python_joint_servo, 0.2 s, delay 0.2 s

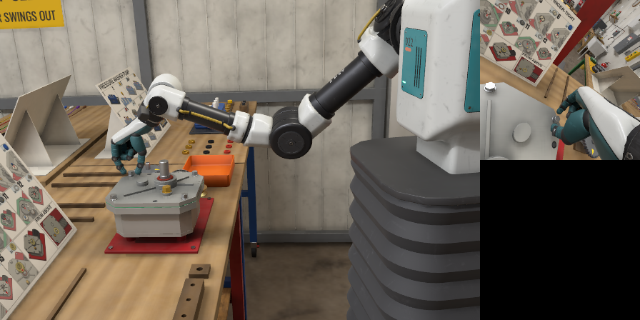R joints 37 18 74 7 -76 11, 612 -401 1020, 0 -2 -100, 96 -29 1, 11, tips 15 28 124, 16 66 125, 7 43 73, -10 40 66, -21 39 59. Torso joints 462. Base. Camera 446 815 1442, -9 -94 -32, -99 11 -4
arm.servo_j([0.648, 0.315, 1.299, 0.129, -1.318, 0.188])
arm.gripper.move(0.011)
arm.move_thumb(0.015, 0.028, 0.124)
arm.move_index(0.016, 0.066, 0.125)
arm.move_middle(0.007, 0.043, 0.073)
arm.move_ring(-0.010, 0.040, 0.066)
arm.move_little(-0.021, 0.039, 0.059)
torso.move(0.462)
base.move(0.000, 0.000, 0.000)

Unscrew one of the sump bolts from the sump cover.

arm.servo_j([0.606, 0.213, 1.295, -0.273, -1.360, 1.165])
arm.move_index(0.016, 0.065, 0.125)
